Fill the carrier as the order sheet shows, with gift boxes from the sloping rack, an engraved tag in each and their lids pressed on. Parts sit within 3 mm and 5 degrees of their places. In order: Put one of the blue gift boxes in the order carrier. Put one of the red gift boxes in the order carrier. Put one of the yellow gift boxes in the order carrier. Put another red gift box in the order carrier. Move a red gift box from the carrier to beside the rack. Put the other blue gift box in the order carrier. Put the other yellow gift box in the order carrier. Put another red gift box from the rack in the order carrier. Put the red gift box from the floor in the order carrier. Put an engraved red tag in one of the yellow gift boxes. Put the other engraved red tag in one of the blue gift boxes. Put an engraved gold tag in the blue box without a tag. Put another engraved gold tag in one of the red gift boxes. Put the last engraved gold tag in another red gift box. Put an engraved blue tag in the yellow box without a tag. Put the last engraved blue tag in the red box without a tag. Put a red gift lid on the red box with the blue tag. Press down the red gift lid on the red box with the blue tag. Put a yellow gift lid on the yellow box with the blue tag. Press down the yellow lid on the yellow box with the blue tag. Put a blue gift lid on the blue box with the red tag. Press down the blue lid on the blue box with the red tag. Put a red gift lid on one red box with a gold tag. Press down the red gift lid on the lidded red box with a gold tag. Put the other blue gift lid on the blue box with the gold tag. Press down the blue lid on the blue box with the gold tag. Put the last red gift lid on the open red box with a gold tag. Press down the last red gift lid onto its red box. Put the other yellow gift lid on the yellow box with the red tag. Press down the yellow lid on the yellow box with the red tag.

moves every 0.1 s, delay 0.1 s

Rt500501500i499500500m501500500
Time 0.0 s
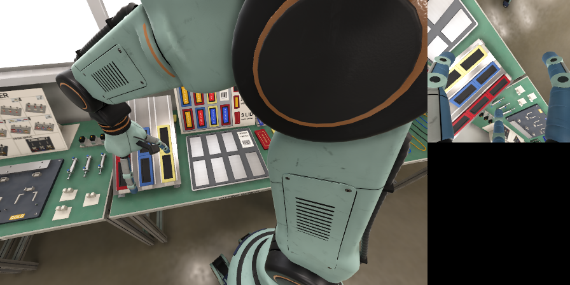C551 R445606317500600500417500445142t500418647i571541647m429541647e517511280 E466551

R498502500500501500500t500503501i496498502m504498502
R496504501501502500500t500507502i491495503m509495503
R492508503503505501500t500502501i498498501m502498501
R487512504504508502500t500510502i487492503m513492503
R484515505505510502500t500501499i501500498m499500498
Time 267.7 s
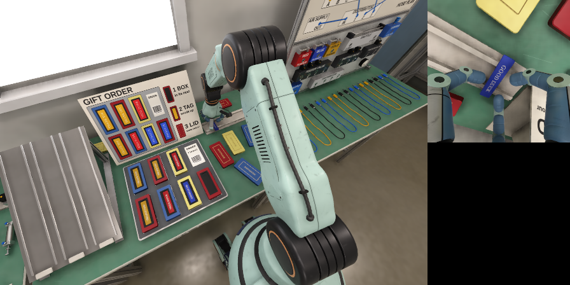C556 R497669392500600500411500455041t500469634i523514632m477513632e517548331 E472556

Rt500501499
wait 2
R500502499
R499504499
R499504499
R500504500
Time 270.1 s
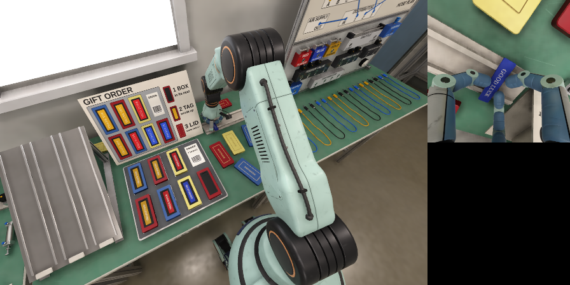C556 R496671392500600500411500455024t500478632i516510632m484510632e517549332 E472556

Ri498497499
hold
Ri500497500m501497500
hold
hold
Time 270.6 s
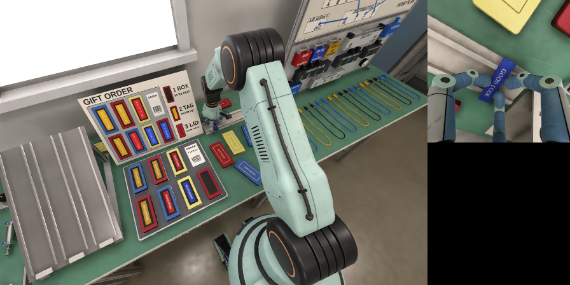C556 R496671392500600500411500455022t500478632i514510631m486510631e517549332 E472556

R500499500
R500497500
R500494500
R501493500t500504498i500497499m499497499
R501490499
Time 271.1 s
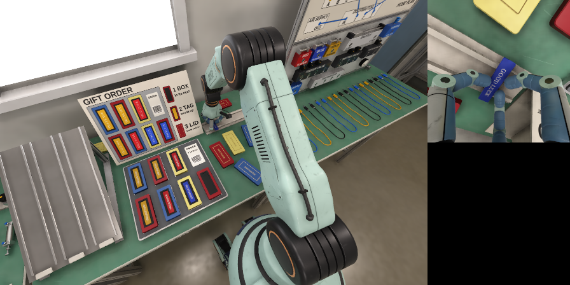C556 R496670392500600500411500455021t500478632i514510632m486510632e517548331 E472556

R501486498i498498498m501497498
R500484496
R501486493
R502489487500499499500
R503492480i500497500m501498499
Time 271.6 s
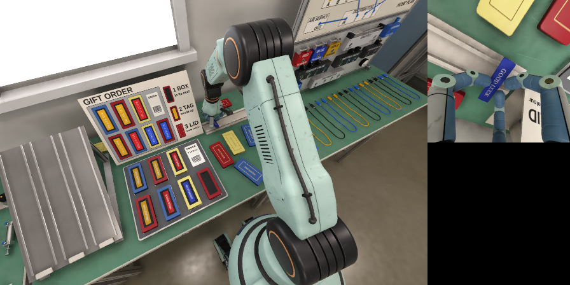C556 R497663390500600500411500455021t500478633i513510631m486510631e518543328 E472556

R504493472501500498500
R505495465501501498500
R504496460501501498500
R504497460500500498500
R502498459500500498500
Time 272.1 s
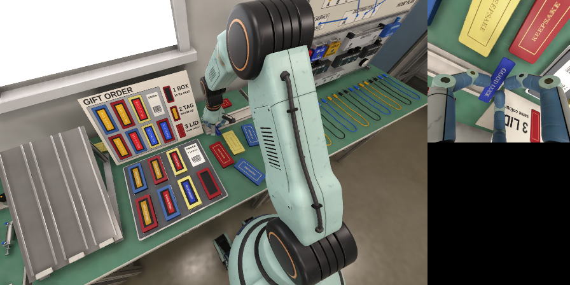C556 R499660374503600502411503455021t500478633i514510631m486510631e518532319 E472556

R501499458500500498500
R499499457
R497499458
R495500459
R493501458i499498499
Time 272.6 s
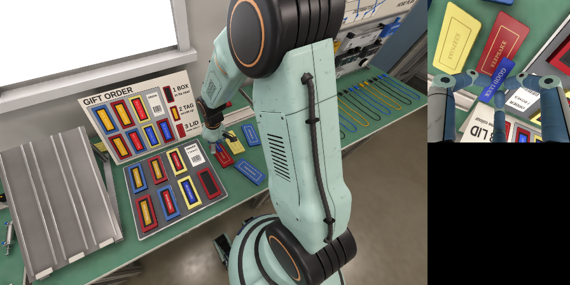C556 R499659351505600503411506455021t500478633i514510631m486510631e518523307 E472556

R492501460
R491501460500500500500
R492501460
R493502459
R494502464
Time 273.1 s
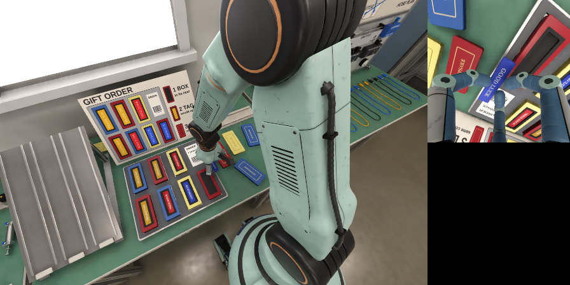C556 R495659329505600504411506455021t500478633i513510631m486510631e516518297 E472556

R494502469
R495504477
R496507484
R497510491
R499511496
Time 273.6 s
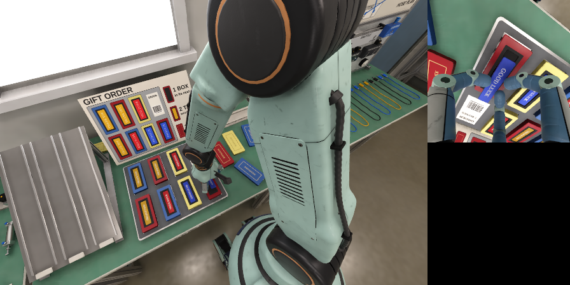C556 R492661314505600504411506455021t500478633i513510631m486510631e513517293 E472556

R499510499
R500508500
hold
hold
hold
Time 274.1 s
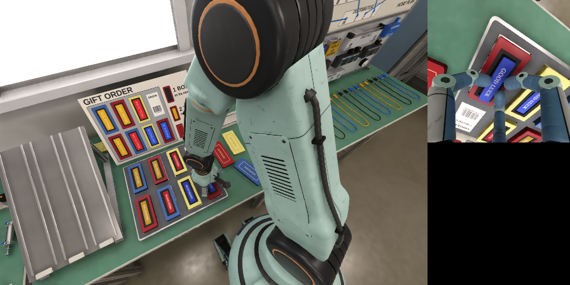C556 R492666313505600503411506455021t500478633i513510631m486510631e509520296 E472556

R499502501500501500500
R499504501
R500504501
R500503500
hold
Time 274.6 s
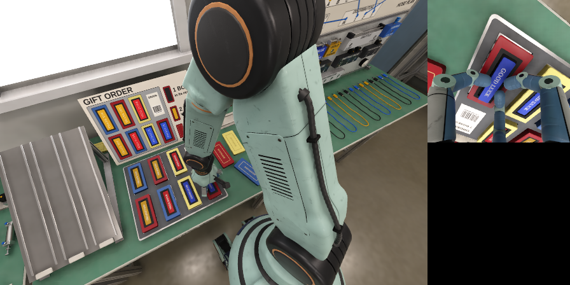C556 R492667313505600503410506456021t500478633i513510631m486510631e508521297 E472556

hold
hold
Rt500502499i499499499m500499499
Rt500500501i499500500m501500500
Rt500498500i502501500m498501500
Rt500495499i504502500m496502500
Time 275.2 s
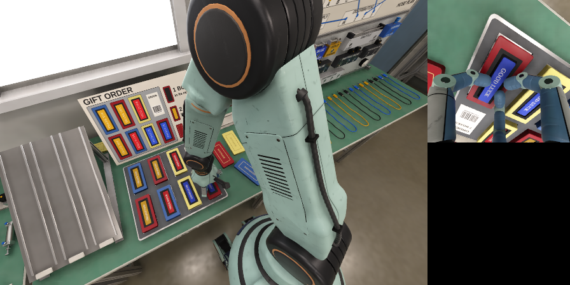C556 R491667313505600503410506456020t500478633i513510631m486510631e508521297 E472556

Rt500490500i511505501m490505501
Rt500493500i510505501m490505501
Ri508503501m492503501
hold
hold
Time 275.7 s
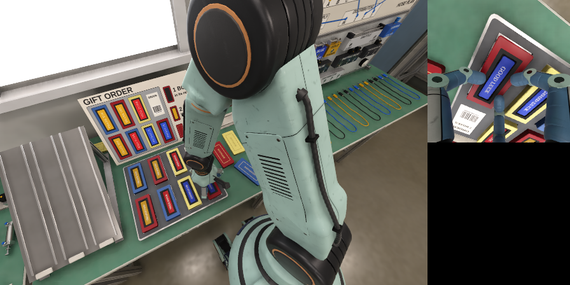C556 R491667313505600503410506456042t500469633i524515632m476515632e508521297 E472556

Rt500501500
Ri501500500
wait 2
R501496500
R501491500
R500487502
R500485504t500497501i505503504m495503504
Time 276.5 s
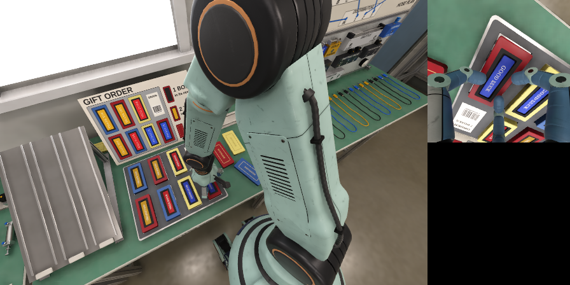C556 R492665313505600503410506456043t500470633i526515632m475515632e510520295 E472556

R504486511t500495504
R507491518499499501500t500496503
R510495526t500493509i506504510m493504510
R511498531499498501500t500494507i504502506m496502506
R512500533499498501500t500487508i513507508m487507508
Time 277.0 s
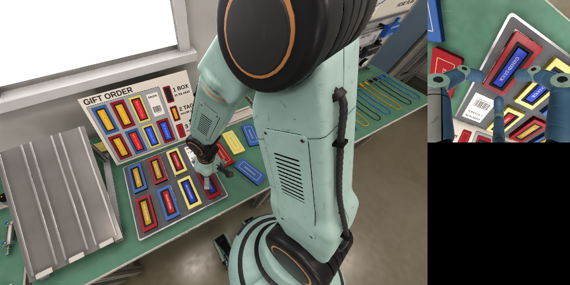C556 R494659321504600502411504455056t500465638i532518638m468518638e516517295 E472556

R512501533500498501500t500497502i502501503m498501503
R512500534500498501500t500488503i511506503m489506503
R511499533500498501500t500500501i499500501m501499501
R511499530500498501500t500489502i509505501m491505501
R510499527500499501500t500488500i510506500m490506500
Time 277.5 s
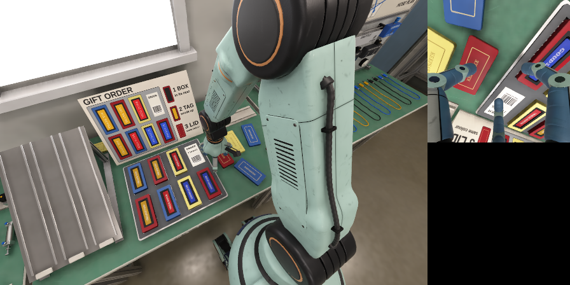C556 R500659337502600501412502452080t500452646i542524646m458524646e519520303 E472556

R508500519500499501500t500481500i516509500m484510500
R505501512i512507500
Rt500492500
hold
hold
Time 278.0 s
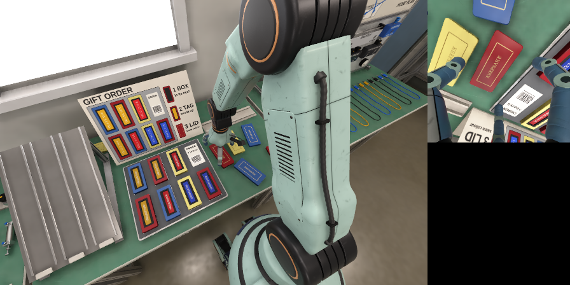C556 R504659348500600500413500450118t500433646i558533647m442534647e521522307 E472556

hold
Rm499500500
Rt500498500i502501500m498501500
Rt500493501i506504501m494503501
Rt500492501i510506500m490506500
Rt500492501i510506500m490506500
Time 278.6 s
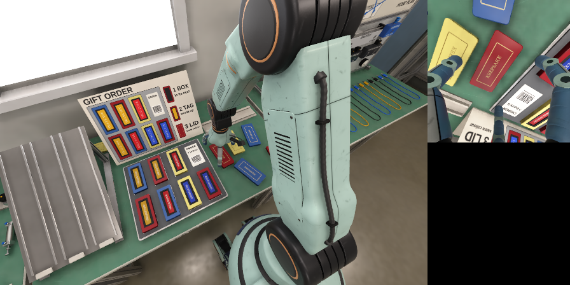C556 R504659348500600500413500450125t500429647i561535647m439535647e521522307 E472556

Rt500494499i506503499
Rt500495499
hold
hold
R500503501t500505500i496498500m504497500
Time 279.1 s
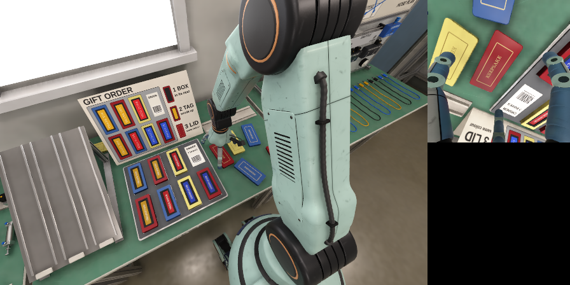C556 R504659348500600500413500450142t500418646i571541647m429541647e521522307 E472556

R500507501t500512500i490495500m510494500
R500509500t500512500i490494500
R500510499t500510500i490494500m509495499
R499510499t500506500i490494500m509495500
R499509499t500505500i490494500m509495500
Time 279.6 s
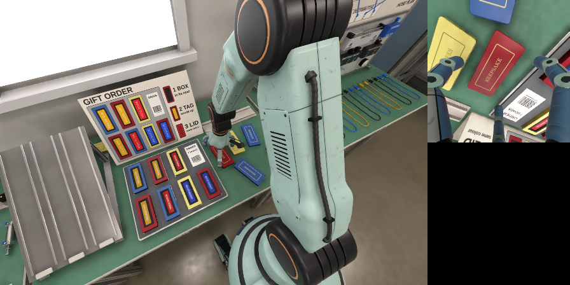C556 R504664348500600500413500450119t500433647i558533647m441534647e520524309 E472556

R500507500t500505500i490494500m510494500
R500506500t500506500i496498500m508495500
R500504500t500507500i496498500m504498500
Rt500508500m503499500
Rt500499500i495497500m504498500
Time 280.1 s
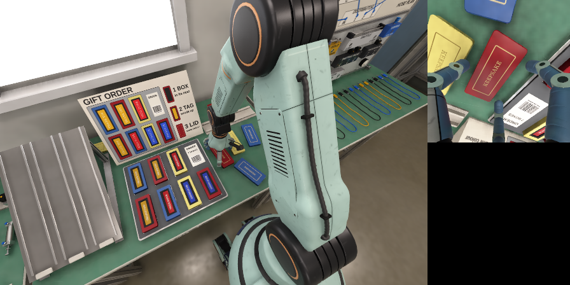C556 R504667348500600500413500450096t500442647i548528647m452528647e519526312 E472556

Rt500501500i499499500m501499500
Rt500498500i499500500
Rt500505500i495497500m505497500
R499502500t500502500i499499500m501499500
R499505500t500506500i495497500m506497500
R499506500t500501500i503502500m497502500
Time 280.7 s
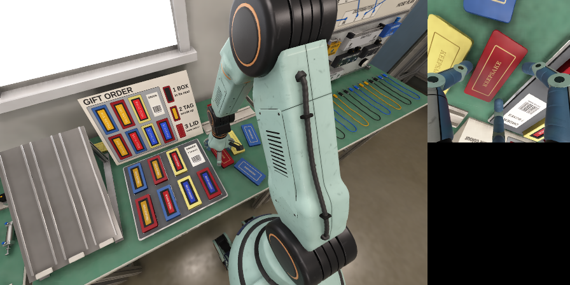C556 R504667348500600500413500450087t500446647i543525647m457525647e519527312 E472556

R499506500
R500506500
R500505500
hold
hold
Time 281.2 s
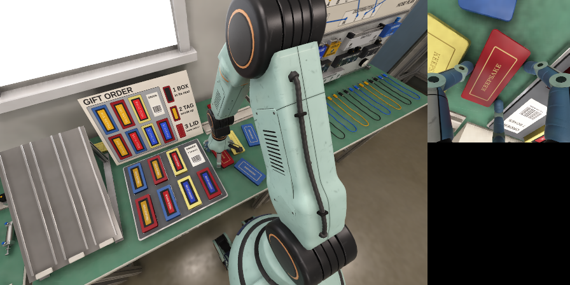C556 R504670348500600500413500450090t500447647i546526647m454527647e518529314 E472556

R501501501t500506500i495497500m505497500
Rt500501500i498499500m502499500
Rt500505499i492495499m508495499
Rt500511499i485491498m514491498
Rt500515498i481489497m519489497
Rt500515498i485490497
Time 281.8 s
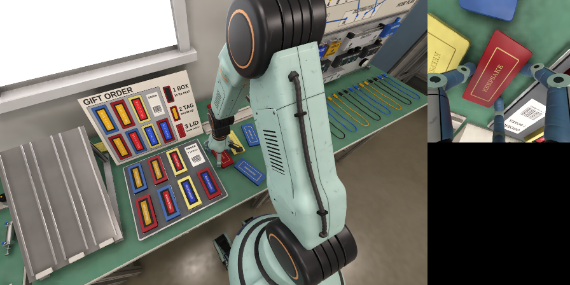C556 R504671348500600500413500450074t500452647i537523646m463523646e518529315 E472556

Rt500520496i489489497m511489497
Rt500518497i496489498m504490498
Rt500515498i501491500m499490499
Rt500512499i504492501m495491500
Rt500510499i505494501m494493501
Rt500510499i505494500m495495500
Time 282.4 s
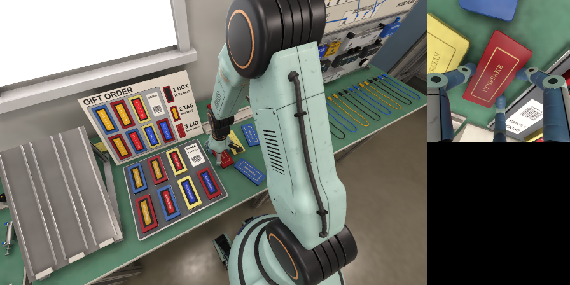C556 R504671348500600500413500450065t500452647i530521646m469521645e518529315 E472556

Rm497495500
R500498500t500511499i503493500m498493500
R500496500t500516498i499491499m502490499
R500495500t500518497i497489498m504489498
R500494500t500516498m503489498
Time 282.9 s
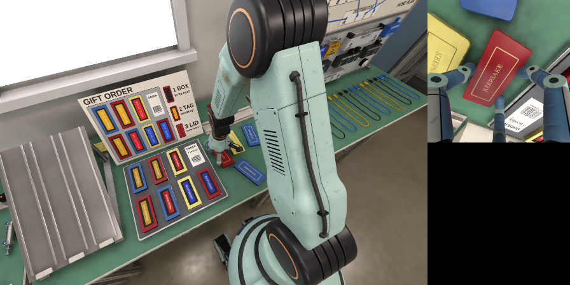C556 R504670348500600500413500450068t500452647i533521646m466521646e518528314 E472556

R500494500t500515498i500490499m502489498
R500496500m501490499
R500498500
hold
hold
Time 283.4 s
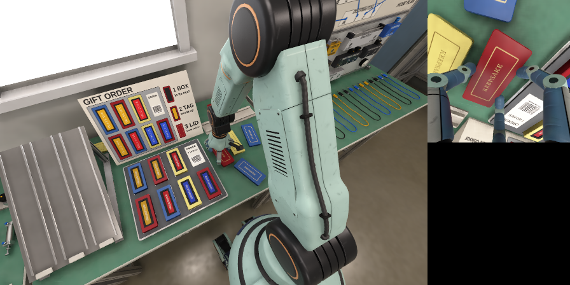C556 R504667348500600500413500450068t500452647i533520646m467521646e519527312 E472556

R500497500
R499493499
R499487497
R499484495
R497484491
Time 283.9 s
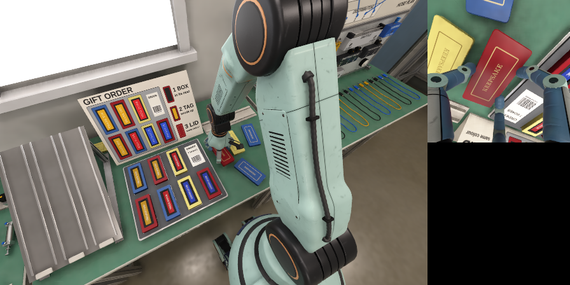C556 R504663347500600500413500450068t500452647i533520646m467521646e520525310 E472556

R494487485500501500500
R491492478
R489497472499502500500
R488500470
R488500469500502500500
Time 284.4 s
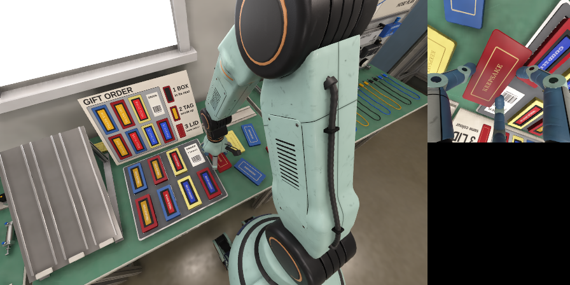C556 R499658336500600500412500452068t500452647i533520646m467521646e520519302 E472556

R488500467500502500500
R488500467500502501500
R489500471500502501500
R490500474t500514498i500491499
R492501478499501500500
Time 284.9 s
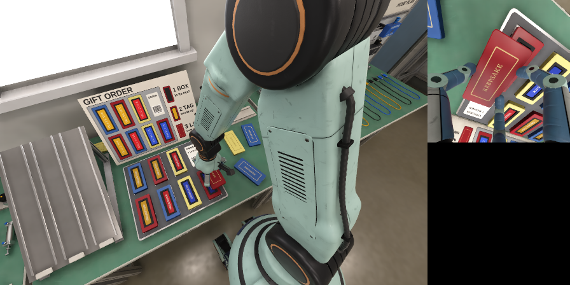C556 R493659321500600501411500455068t500452647i533520646m467521646e517516294 E472556

R494503483499502500500
R496506490
R497508495
R498508498
R499506500
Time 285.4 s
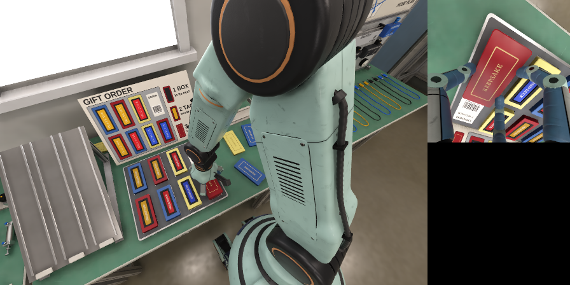C556 R490661313500600501410500457068t500452647i533520646m467521646e514517293 E472556

R499503500
R500501500
hold
hold
R500501501
R499503501
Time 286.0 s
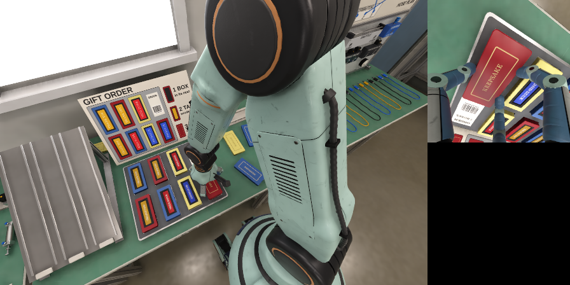C556 R490663313500600500410500457068t500452647i533520646m467521646e513518294 E472556

R499503501
R500502501
hold
R500501500
hold
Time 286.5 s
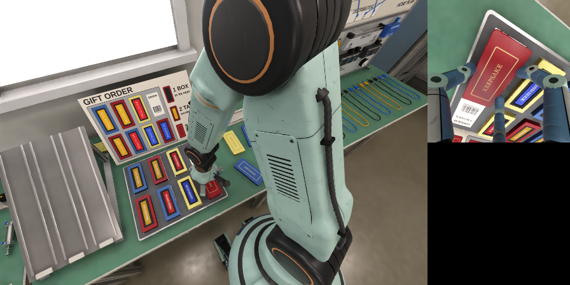C556 R490664313500600500410500457068t500452647i533520646m467521646e512519295 E472556

hold
R500500499
R500501499
R501502499
R501503500
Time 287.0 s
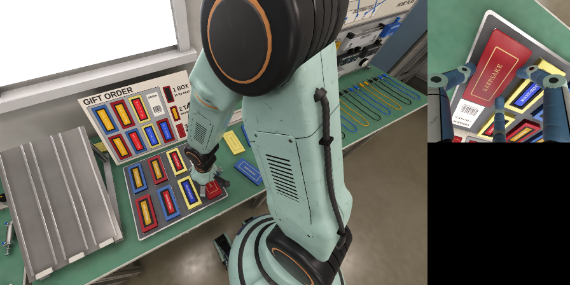C556 R490664313500600500410500457068t500452647i533520646m467521646e511519295 E472556

hold
hold
hold
R499501500
R499502500
R500503500
